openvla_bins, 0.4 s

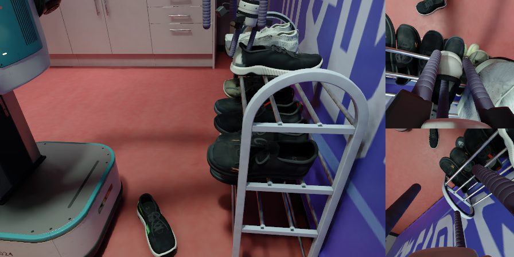R 90 -240 588, 3 84 54, 11 -54 83, 116. L 148 -255 888, -19 81 56, -36 -59 73, 52. Camera 955, -3 -84 -54

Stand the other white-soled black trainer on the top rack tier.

128 128 128 128 128 128 255 135 94 103 128 128 128 115
